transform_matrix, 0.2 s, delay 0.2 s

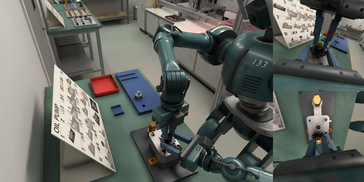R 469 74 144, 0 1 -100, -98 -18 0, 19. L 467 80 117, 45 -88 -13, -89 -45 -1, 54. Base. Camera 725 446 631, -29 -76 -57, -93 37 -2
right matrix: 0.176 -0.984 0.003 0.469 -0.984 -0.176 0.009 0.074 -0.009 -0.004 -1.000 0.144; gripper: 0.019
left matrix: 0.056 -0.891 0.450 0.467 -0.122 -0.453 -0.883 0.080 0.991 -0.005 -0.134 0.117; gripper: 0.054
base: 0.000 0.000 0.000

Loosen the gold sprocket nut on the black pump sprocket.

right matrix: -0.676 -0.737 0.007 0.469 -0.737 0.676 0.009 0.075 -0.012 0.001 -1.000 0.144
left matrix: 0.056 -0.891 0.450 0.467 -0.122 -0.454 -0.883 0.080 0.991 -0.005 -0.134 0.117; gripper: 0.045
